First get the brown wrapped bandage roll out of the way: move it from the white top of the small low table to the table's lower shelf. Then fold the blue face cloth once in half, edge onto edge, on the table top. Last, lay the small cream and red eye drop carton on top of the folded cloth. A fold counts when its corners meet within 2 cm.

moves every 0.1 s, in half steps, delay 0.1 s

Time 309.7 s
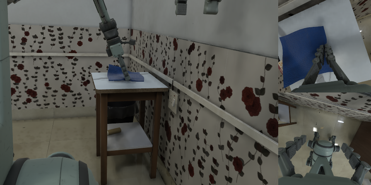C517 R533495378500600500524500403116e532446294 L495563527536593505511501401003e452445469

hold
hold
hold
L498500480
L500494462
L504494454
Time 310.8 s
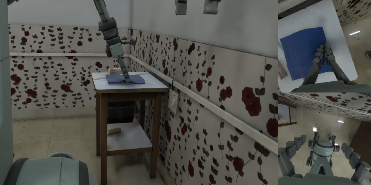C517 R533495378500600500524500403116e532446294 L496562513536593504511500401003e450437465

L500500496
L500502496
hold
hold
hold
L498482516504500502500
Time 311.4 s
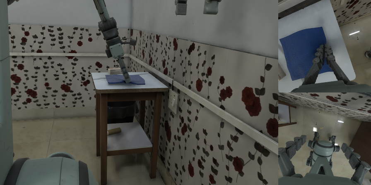C517 R533495378500600500524500403116e532446294 L496562512536593504511500401003e450437465

L494468536510498502500
L492468550514498502500
L490480558518496504500
L489490562518496504500
L489496562520496504500
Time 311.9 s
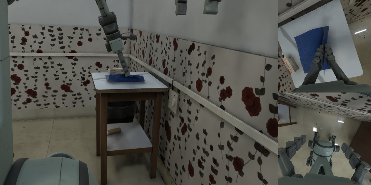C517 R533495378500600500524500403116e532446294 L494556522534593514512510401003e451435463

L487500564520496504500
L487502564520496504500
L490510558518498502500
L492516550516498502500
L492518542514496502500
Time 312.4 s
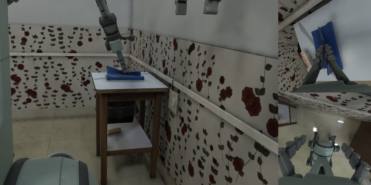C517 R533495378500600500524500403116e532446294 L491556539530590530514527405003e452440466

L496516530510498502517
L496512516506498502500
hold
L500500500500500502500
hold
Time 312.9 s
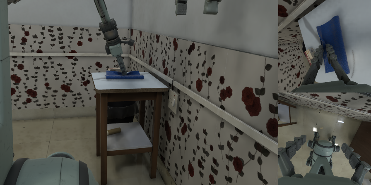C517 R533495378500600500524500403116e532446294 L490560546528588538516534407016e453444468

L500500498500500500500
hold
hold
hold
L500480500
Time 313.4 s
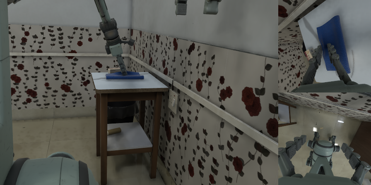C517 R533495378500600500524500403116e532446294 L490560546528588537516534407020e454444468

L500458502500500500536
L494444506498498496500
L486448514492494494500
L474458524486488488500
L466468532484484484500
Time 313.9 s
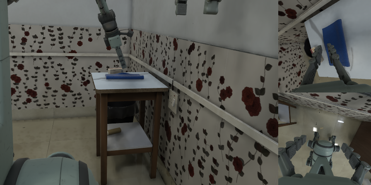C517 R533495378500600500524500403116e532446294 L488550547529589536518531407023e452438465

L460482534482482480500e464520522
L462490536480482480500e464530526
L462498536480484482500e462538528
L464500532484484482500e464538526
L472502524488488486500e472530518
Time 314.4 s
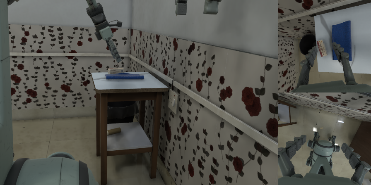C517 R533495378500600500524500403116e532446294 L478544556540588525537510407056e442444471

L484500514492492492500e482520512
L494500508496496496500
L498500504
L498500502
L498500502
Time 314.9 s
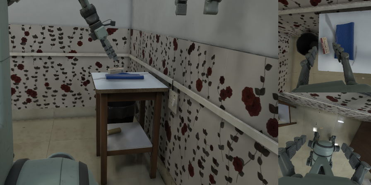C517 R533495378500600500524500403116e532446294 L474545560545587521543500410056e438449474

L498500502
hold
hold
L508520504500498500500
L514538508500496500500
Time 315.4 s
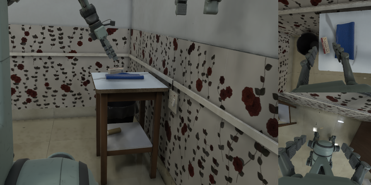C517 R533495378500600500524500403116e532446294 L474545561545587522543500410056e438449474

L516548510
L516546508
L510542506500498500500
L508538504500498498468
L506534502
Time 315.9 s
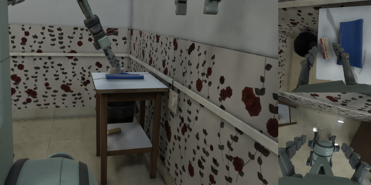C517 R533495378500600500524500403116e532446294 L478557563544587522545500411056e440459477

L504530502
L502516500
L500504500
hold
hold
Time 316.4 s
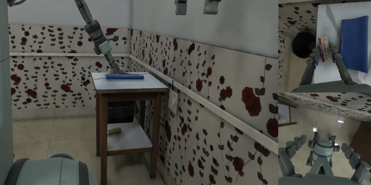C517 R533495378500600500524500403116e532446294 L478562563545586523545500411028e439464478

hold
hold
L504472494500502502500
L510446484500504500500
L524442458500508500500
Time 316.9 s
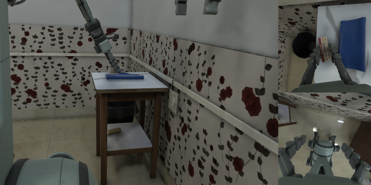C517 R533495378500600500524500403116e532446294 L479558562545587522545500410027e440462477

L535462434500512500500
L539486426500514500500
L537506430498514500500
L528524448498510500500
L518530468
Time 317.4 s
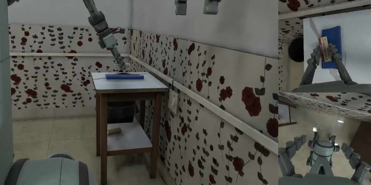C517 R533495378500600500524500403116e532446294 L488553545547586518535500406027e440446472

L508532484500502500500
L504530490500502500520
L500520494
L500508498498500502500
hold
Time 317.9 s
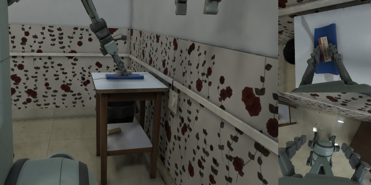C517 R533495378500600500524500403116e532446294 L490560542547587517533500406030e439449473

hold
hold
hold
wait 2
L496474500
L492446498
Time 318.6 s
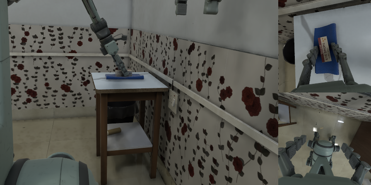C517 R533495378500600500524500403116e532446294 L490560542546587516533500406048e440449473

L488426494
L480420492
L472416490
L468416488
L472434490
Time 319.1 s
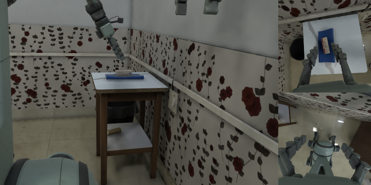C517 R533495378500600500524500403116e532446294 L484538540547587517533500406048e438434466

L480454494e498468478
L490480496e504484488
L498494498
hold
L500500502
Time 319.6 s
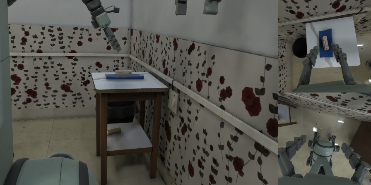C517 R533495378500600500524500403116e532446294 L480530538547587516533500406048e436427461

hold
hold
hold
hold
hold
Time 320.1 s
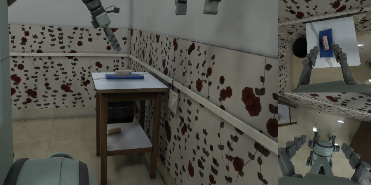C517 R533495378500600500524500403116e532446294 L480530538546587516533500406048e436427461

hold
hold
hold
hold
hold
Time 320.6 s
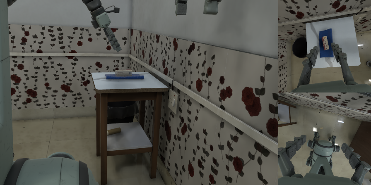C517 R533495378500600500524500403116e532446294 L480530538546587516533500406048e436427461

done
